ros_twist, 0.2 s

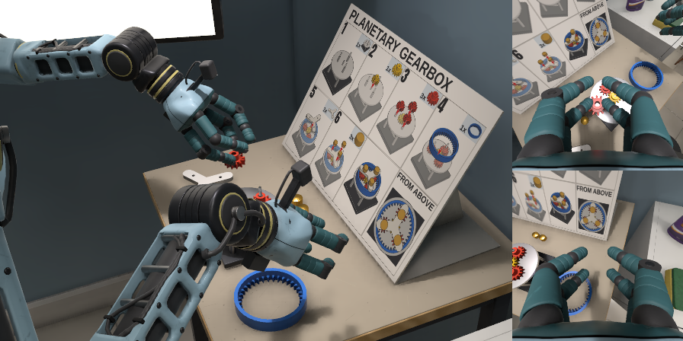R 461 -193 146, 73 16 -67, 21 -98 0, 26, tips 19 -21 131, 19 21 131, -19 21 131, -19 -21 131. L 461 59 155, 50 -58 -64, -76 -65 -1, 10, tips 19 13 131, 19 -13 131, -19 -14 131, -19 14 131. Base. Camera 116 -762 763, 33 73 -59, 89 -46 -7

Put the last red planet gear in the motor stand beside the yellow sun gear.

right_twist: {linear: {x: 0.000, y: -0.002, z: 0.000}, angular: {x: 0.00, y: 0.00, z: 0.00}}
right_gripper: {position: 0.026}
right_thumb: {thumb_x: 0.000, thumb_y: 0.000, thumb_z: 0.000}
right_index: {index_x: 0.000, index_y: 0.000, index_z: 0.000}
right_middle: {middle_x: 0.000, middle_y: 0.000, middle_z: 0.000}
right_ring: {ring_x: 0.000, ring_y: 0.000, ring_z: 0.000}
left_twist: {linear: {x: -0.046, y: -0.037, z: -0.040}, angular: {x: -0.01, y: -0.03, z: -0.08}}
left_gripper: {position: 0.011}
left_thumb: {thumb_x: 0.000, thumb_y: 0.000, thumb_z: 0.000}
left_index: {index_x: 0.000, index_y: 0.000, index_z: 0.000}
left_middle: {middle_x: 0.000, middle_y: 0.000, middle_z: 0.000}
left_ring: {ring_x: 0.000, ring_y: 0.000, ring_z: 0.000}
cmd_vel: {linear: {x: 0.000, y: 0.000}, angular: {z: 0.00}}
